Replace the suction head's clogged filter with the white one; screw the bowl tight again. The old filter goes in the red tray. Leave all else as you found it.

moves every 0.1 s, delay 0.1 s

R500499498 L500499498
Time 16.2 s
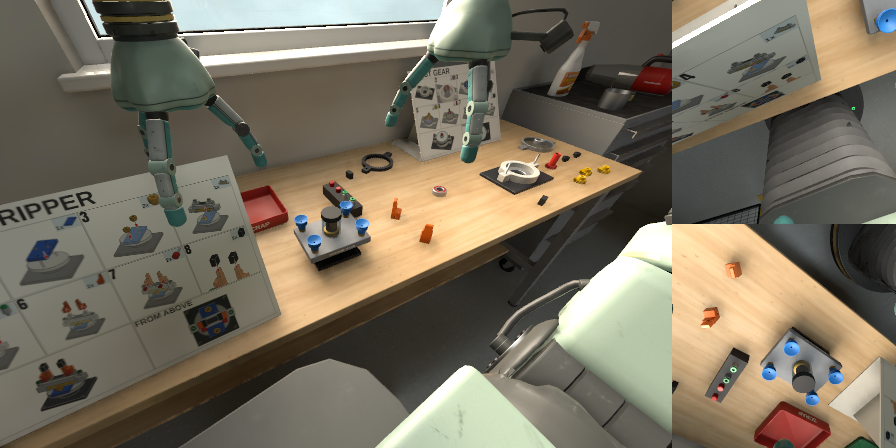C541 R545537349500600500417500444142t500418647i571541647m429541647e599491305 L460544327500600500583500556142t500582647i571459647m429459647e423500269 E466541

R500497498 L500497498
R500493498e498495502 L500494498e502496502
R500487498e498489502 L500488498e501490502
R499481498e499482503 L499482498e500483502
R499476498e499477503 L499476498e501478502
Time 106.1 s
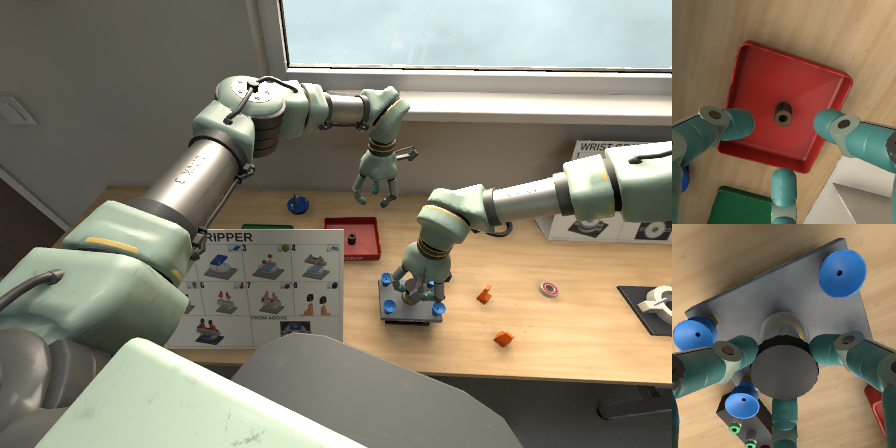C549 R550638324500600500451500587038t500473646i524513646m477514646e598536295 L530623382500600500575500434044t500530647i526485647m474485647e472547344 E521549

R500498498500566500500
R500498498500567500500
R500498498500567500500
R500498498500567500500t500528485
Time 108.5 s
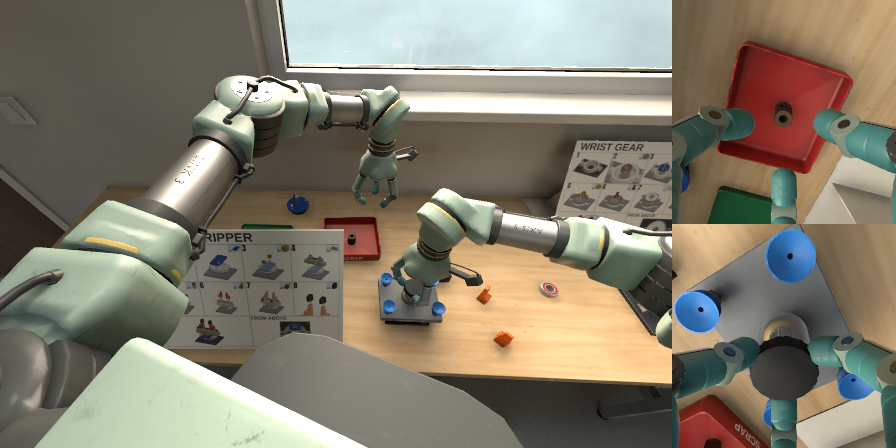C549 R550638324500600500408500461037t500474645i522513646m477514646e609568288 L530623382500600500575500434044t500530647i526485647m474485647e472547344 E521549

R499498499500567500500
R499498499500566500500
R499498499500566500500
R500498499500566500500
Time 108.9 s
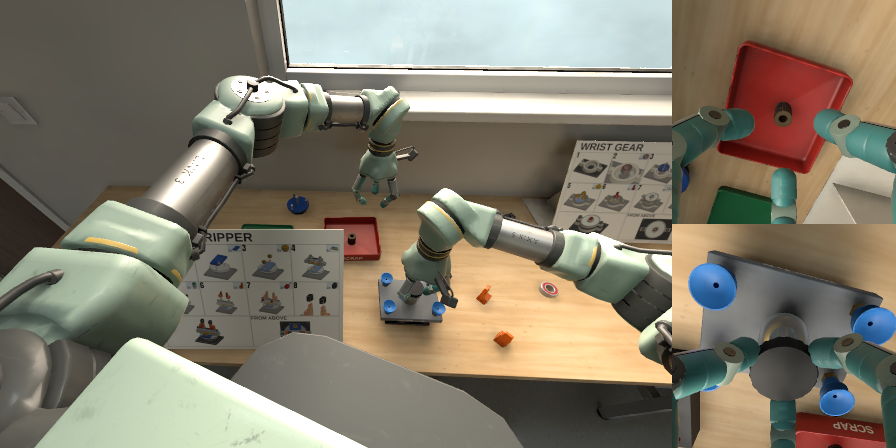C549 R550638324500600500408500540037t500474645i522513645m476513646e609576286 L530623382500600500575500434044t500530647i526485647m474485647e472547344 E521549

R500498499500563500500e494528493
R500498499500545500500
R500498499500524500500
Ri465481475m535479475
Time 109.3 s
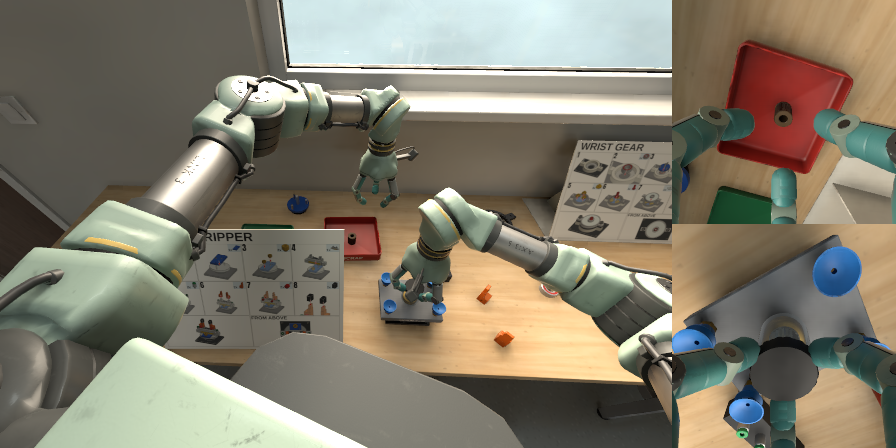C549 R550638324500600500454500589037t500474645i522514645m476513646e607584283 L530623382500600500575500434044t500530647i526485647m474485647e472547344 E521549

hold
hold
R501498499500499500500t500516493i478489489m521487489
R500498499500498500500t500502500i498499500m502499500
R500498499500497500500t500499500i501501500m499500500
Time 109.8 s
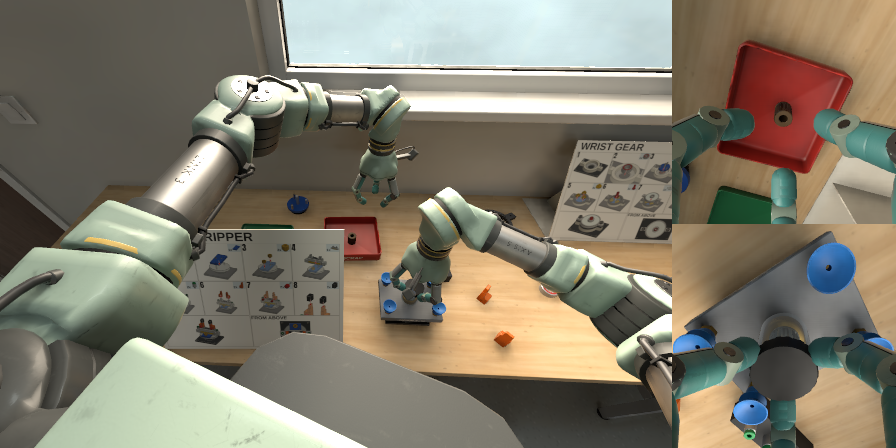C549 R550638324500600500456500590037t500474645i522514646m476513646e607585283 L530623382500600500575500434044t500530647i526485647m474485647e472547344 E521549

R500498499500492500500t500498500i502501500m498501500
R501499499500475500500t500497499i502501499m498501499
R500499499500455500500i502501500m498502500
R500499499501440500500t500498500i502501500
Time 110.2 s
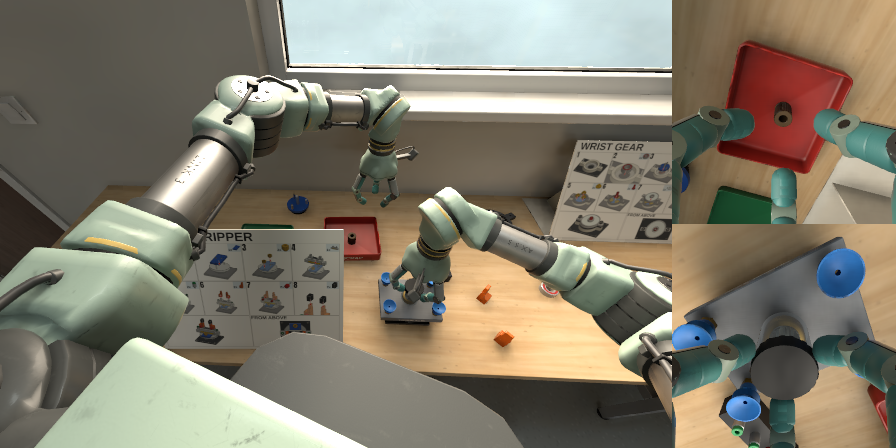C549 R550638324500600500441500581044t500471645i525515646m473514646e607584284 L530623382500600500575500434044t500530647i526485647m474485647e472547344 E521549

R499499498500435500500m499501500
R500498498500434500500t500498501i503501500m499501500
R500498498500434500500
R500498499500434501500t500498501
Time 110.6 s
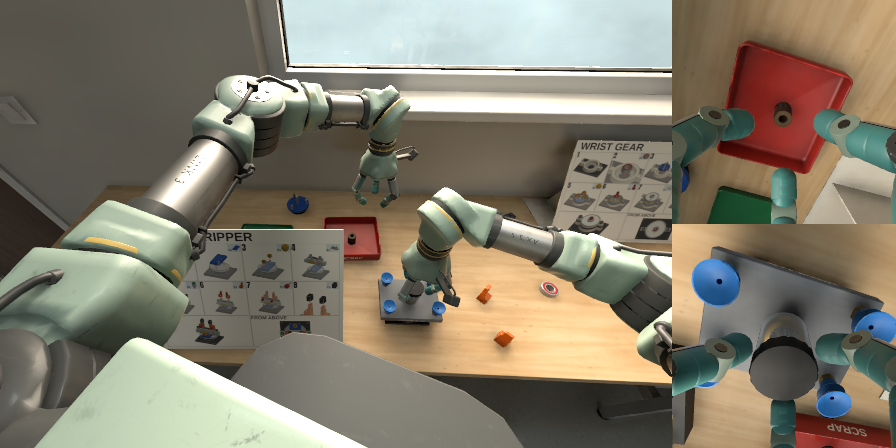C549 R550638324500600500401500516048t500468646i527516646m472516646e608576286 L530623382500600500575500434044t500530647i526485647m474485647e472547344 E521549

R500499499500435500500m499501501
R499499499500435500500t500498500i501500500
R499498499500435500500t500499500
R499498499500434500500
